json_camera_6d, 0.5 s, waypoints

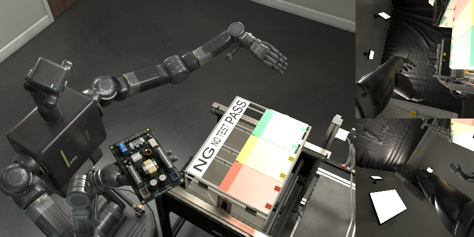R -88 101 911, 44 -60 -67, 86 6 51, 29, tips 52 105 74, 27 144 96, 5 153 102, -18 145 97, -40 123 85. L 409 -213 1488, 84 48 24, -3 -41 91, 84, tips 15 2 125, 21 -96 126, 4 -97 125, -12 -97 121, -28 -97 106. Camera 2221, -4 -61 -79
{"right": {"position": [-0.088, 0.101, 0.911], "rotation": [0.268, 0.794, -0.546, 0.858, 0.061, 0.510], "gripper": 0.029, "thumb": [0.052, 0.105, 0.074], "index": [0.027, 0.144, 0.096], "middle": [0.005, 0.153, 0.102], "ring": [-0.018, 0.145, 0.097], "little": [-0.040, 0.123, 0.085]}, "left": {"position": [0.409, -0.213, 1.488], "rotation": [-0.537, 0.776, 0.329, -0.027, -0.406, 0.914], "gripper": 0.084, "thumb": [0.015, 0.002, 0.125], "index": [0.021, -0.096, 0.126], "middle": [0.004, -0.097, 0.125], "ring": [-0.012, -0.097, 0.121], "little": [-0.028, -0.097, 0.106]}}

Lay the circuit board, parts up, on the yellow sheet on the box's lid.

{"right": {"position": [-0.088, 0.101, 0.911], "rotation": [0.268, 0.794, -0.545, 0.858, 0.060, 0.510], "gripper": 0.029, "thumb": [0.051, 0.105, 0.074], "index": [0.027, 0.143, 0.096], "middle": [0.005, 0.153, 0.102], "ring": [-0.018, 0.145, 0.097], "little": [-0.040, 0.122, 0.086]}, "left": {"position": [0.409, -0.213, 1.488], "rotation": [-0.537, 0.776, 0.329, -0.026, -0.406, 0.914], "gripper": 0.096, "thumb": [0.015, 0.021, 0.119], "index": [0.021, -0.116, 0.116], "middle": [0.004, -0.109, 0.121], "ring": [-0.012, -0.107, 0.118], "little": [-0.028, -0.101, 0.104]}}
